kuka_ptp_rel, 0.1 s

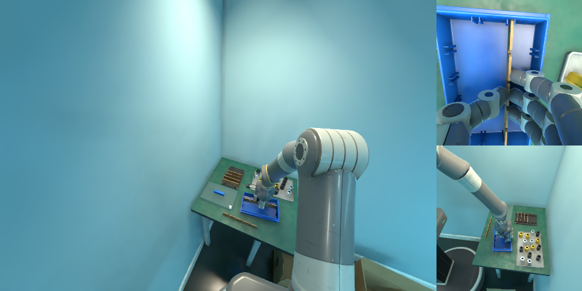R joints -10 34 1 116 -10 28 4, 557 98 842, 10 1 -100, 99 5 10, 0, tips 0 -13 176, 30 8 178, 0 8 178, -30 8 178. Torso joints 755. Base. Camera 21 184 1637, 75 25 -61, 32 -95 0

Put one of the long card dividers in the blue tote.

GRIP(0.1)
SET_thumb({thumb_x 0.0, thumb_y -7.1, thumb_z 3.2})
SET_index({index_x 0.0, index_y 3.7, index_z 1.0})
SET_middle({middle_x 0.0, middle_y 3.6, middle_z 1.0})
SET_ring({ring_x 0.0, ring_y 3.7, ring_z 1.0})
